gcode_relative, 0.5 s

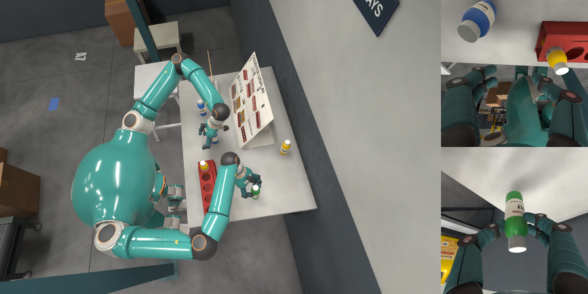R 581 -20 946, 41 -23 -88, 49 87 0, 28, tips 0 -22 145, 12 22 146, -12 25 147. L 350 217 979, -43 -5 -90, 14 -99 -1, 59, tips 0 39 145, 12 -38 146, -12 -38 147. Base. Camera 516 -282 1928, -8 43 -90, 100 1 -8

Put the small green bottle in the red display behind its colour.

T1 G91 G1 X-106.3 Y30.3 Z29.8 A-0.2 B-0.1 C-9.9 S13.3
T2 G91 G1 X-13.2 Y113.6 Z-1.5 A-0.6 B-2.9 C-18.6 S64.6
T2 M100 (thumb) 0.0 1.7 0.0
T2 M100 (index) 0.0 -1.6 0.0
T2 M100 (middle) 0.0 -1.6 0.0
